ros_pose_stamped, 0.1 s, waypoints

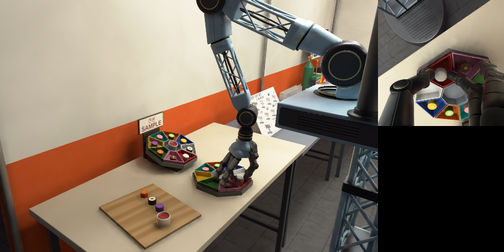R 380 40 55, 1 2 -100, 55 84 3, 26, tips 0 -26 176, 30 95 176, 0 24 178, -30 100 175. Camera -190 1100 717, 59 -73 -34, -77 -64 1
pose: {position: {x: 0.3801, y: 0.0404, z: 0.0549}, orientation: {x: 0.286, y: 0.958, z: 0.014, w: 0.003}}
gripper: {position: 0.0265}
thumb: {thumb_x: 0.0000, thumb_y: -0.0260, thumb_z: 0.1757}
index: {index_x: 0.0303, index_y: 0.0950, index_z: 0.1765}
middle: {middle_x: 0.0000, middle_y: 0.0237, middle_z: 0.1777}
ring: {ring_x: -0.0303, ring_y: 0.0998, ring_z: 0.1747}

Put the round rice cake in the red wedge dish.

pose: {position: {x: 0.3805, y: 0.0399, z: 0.0557}, orientation: {x: 0.286, y: 0.958, z: 0.014, w: 0.003}}
gripper: {position: 0.0272}
thumb: {thumb_x: 0.0000, thumb_y: -0.0269, thumb_z: 0.1757}
index: {index_x: 0.0303, index_y: 0.0949, index_z: 0.1765}
middle: {middle_x: 0.0000, middle_y: 0.0247, middle_z: 0.1777}
ring: {ring_x: -0.0303, ring_y: 0.0995, ring_z: 0.1748}
